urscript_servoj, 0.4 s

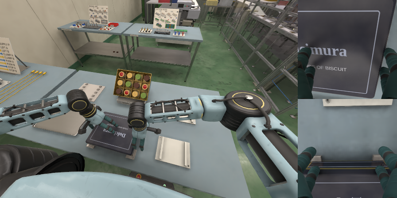R joints 85 -4 -103 99 83 -79 -77, 295 105 904, 0 -1 -100, -100 -2 0, 100, tips 19 -58 131, 19 58 131, -19 58 131, -19 -58 131. L joints 97 102 -117 139 79 -74 -51, 291 319 913, 0 -13 -99, -2 99 -13, 112, tips 19 66 131, 19 -66 131, -19 -66 131, -19 66 131. Torso joints 731. Base. Head 15 50. Camera 127 22 1427, 62 16 -77, 26 -97 0
servoj([1.4866, -0.0673, -1.7989, 1.7361, 1.4470, -1.3729, -1.3373]) # right
rq_move(27) # right
set_thumb([0.019, -0.058, 0.131]) # right
set_index([0.019, 0.058, 0.131]) # right
set_middle([-0.019, 0.058, 0.131]) # right
set_ring([-0.019, -0.058, 0.131]) # right
servoj([1.6949, 1.7775, -2.0394, 2.4236, 1.3849, -1.2830, -0.8950]) # left
rq_move(0) # left
set_thumb([0.019, 0.066, 0.131]) # left
set_index([0.019, -0.066, 0.131]) # left
set_middle([-0.019, -0.066, 0.131]) # left
set_ring([-0.019, 0.066, 0.131]) # left
set_torso([0.731])
set_base([0.000, 0.000, 0.0000])
set_head([0.2594, 0.8718])

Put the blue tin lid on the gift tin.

servoj([1.5008, -0.0299, -1.7868, 1.7829, 1.4518, -1.3777, -1.3335]) # right
rq_move(28) # right
set_middle([-0.019, 0.060, 0.130]) # right
set_ring([-0.019, -0.059, 0.130]) # right
servoj([1.7012, 1.8119, -2.0141, 2.4195, 1.4151, -1.3049, -0.9394]) # left
rq_move(10) # left
set_thumb([0.019, 0.057, 0.134]) # left
set_ring([-0.019, 0.053, 0.135]) # left
